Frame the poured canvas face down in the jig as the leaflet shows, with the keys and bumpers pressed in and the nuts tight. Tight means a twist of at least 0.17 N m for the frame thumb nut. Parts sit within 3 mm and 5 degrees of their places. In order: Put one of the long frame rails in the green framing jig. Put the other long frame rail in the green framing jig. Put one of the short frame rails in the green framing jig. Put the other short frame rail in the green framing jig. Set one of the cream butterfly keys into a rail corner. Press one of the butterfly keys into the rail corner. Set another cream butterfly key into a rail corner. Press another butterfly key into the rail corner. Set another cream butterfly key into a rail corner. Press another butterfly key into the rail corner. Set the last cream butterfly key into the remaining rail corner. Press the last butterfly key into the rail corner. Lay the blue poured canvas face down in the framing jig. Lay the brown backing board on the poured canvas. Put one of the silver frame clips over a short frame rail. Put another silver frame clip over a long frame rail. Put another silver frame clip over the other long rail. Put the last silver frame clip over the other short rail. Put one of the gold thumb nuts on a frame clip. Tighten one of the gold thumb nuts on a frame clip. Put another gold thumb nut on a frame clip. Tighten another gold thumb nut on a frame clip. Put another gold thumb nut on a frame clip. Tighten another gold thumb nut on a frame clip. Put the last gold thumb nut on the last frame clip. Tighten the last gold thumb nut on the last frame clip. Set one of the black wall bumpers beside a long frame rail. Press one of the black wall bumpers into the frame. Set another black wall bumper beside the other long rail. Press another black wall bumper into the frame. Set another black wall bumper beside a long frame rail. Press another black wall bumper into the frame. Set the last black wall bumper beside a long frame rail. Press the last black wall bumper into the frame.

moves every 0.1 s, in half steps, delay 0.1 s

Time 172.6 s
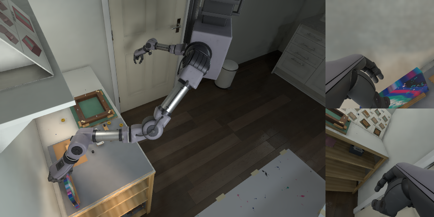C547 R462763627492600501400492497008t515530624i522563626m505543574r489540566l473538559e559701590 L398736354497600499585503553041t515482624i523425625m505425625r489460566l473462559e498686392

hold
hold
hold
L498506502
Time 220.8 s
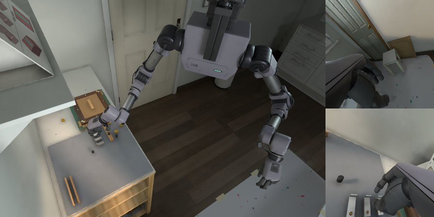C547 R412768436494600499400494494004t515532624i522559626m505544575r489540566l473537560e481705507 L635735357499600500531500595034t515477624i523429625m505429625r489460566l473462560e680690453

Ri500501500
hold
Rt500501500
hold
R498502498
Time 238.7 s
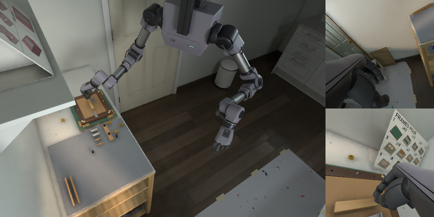C547 R383761508494600499400494500000t513542624i521549625m505545563r488543556l472541551e462707571 L588735403499600500547500588034t515477624i523429625m505429625r489460566l473462560e649690489

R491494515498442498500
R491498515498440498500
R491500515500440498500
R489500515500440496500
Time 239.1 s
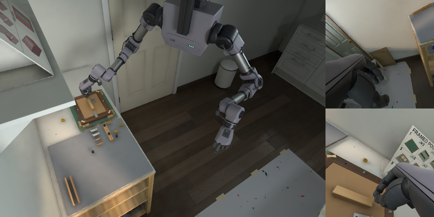C547 R381761511496600497409495459000t513542624i521549625m505545563r488543556l472541551e455699586 L588735403499600500547500588034t515477624i523429625m505429625r489460566l473462560e649690489

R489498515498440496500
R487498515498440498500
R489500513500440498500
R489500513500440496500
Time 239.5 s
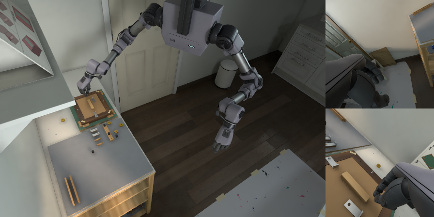C547 R379761514500600496436497423000t513542624i521549625m505545563r488543556l472541551e446688594 L588735403499600500547500588034t515477624i523429625m505429625r489460566l473462560e649690489

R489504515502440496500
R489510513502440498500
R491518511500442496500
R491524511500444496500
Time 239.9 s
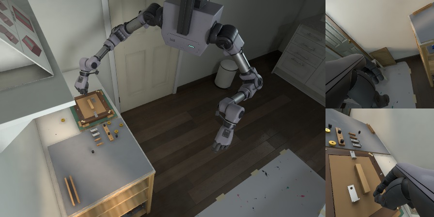C547 R377763518503600498475499403000t513542624i521549625m505545563r488543556l472541551e436681593 L588735403499600500547500588034t515477624i523429625m505429625r489460566l473462560e649690490

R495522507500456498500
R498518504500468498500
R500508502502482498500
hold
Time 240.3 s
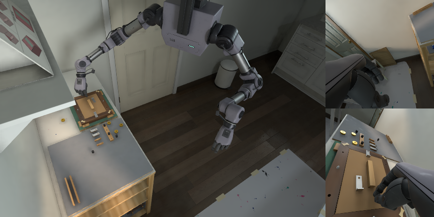C547 R376767519505600498504498400000t513542624i521549625m505545563r488543556l472541551e432683582 L588735403499600500547500588034t515477624i523429625m505429625r489460566l473462560e649690490

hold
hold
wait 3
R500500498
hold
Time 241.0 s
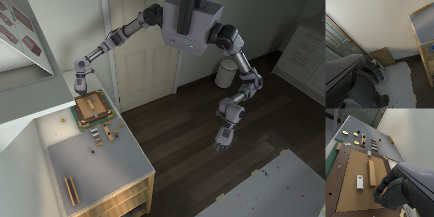C547 R376767519505600499505499400000t513542624i521549625m505545563r488543556l472541551e432683581 L588735403499600500547500588034t515477624i523429625m505429625r489460566l473462560e649690490

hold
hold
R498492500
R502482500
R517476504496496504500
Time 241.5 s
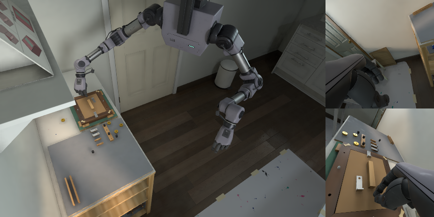C547 R376766519505600499505499400000t513542624i521549625m505545563r488543556l472541551e432683581 L588735403499600500547500588034t515477624i523429625m505429625r489460566l473462560e649690489

R535478509492492505500
R541490510492492505500t503506498i500494498m500499502r500499502l500499501
R535504509492494505500t502498500i500503500m500498507r500499505l501498505
R520508504t502492500i501509500m500499507r500498509l500499506
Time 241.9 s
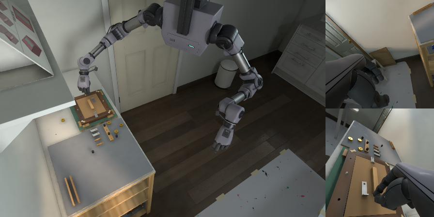C547 R383763520501600495510495401000t513542624i521550625m505545564r488542557l472540552e431677591 L588735403499600500547500588034t515477624i523429625m505429625r489460566l473462560e649690489

R508504503498498500500i501509500m500499508r500498507l501498506
Rt501494501r500499505l500499504
Rm500500503
R500500498
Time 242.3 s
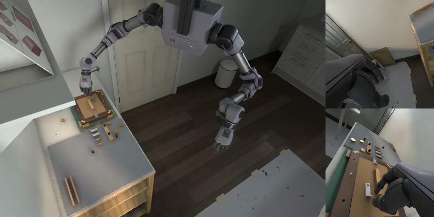C547 R385763521501600494511494401002t515534624i521559625m505543573r489540566l473538559e432676593 L588735403499600500547500588034t515477624i523429625m505429625r489460566l473462560e649690489

R503508494
R507516491
R511528489
R511534489500498500500
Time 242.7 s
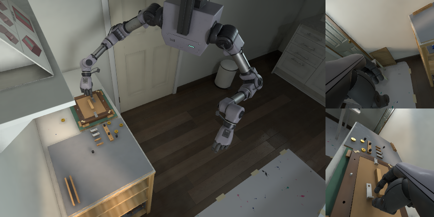C547 R386766519501600494511493401003t515533625i522559625m505543574r489540566l473538559e433679592 L588735403499600500547500588034t515477624i523429625m505429625r489460566l473462560e649690490

R505528493
R500516500
hold
R498502500
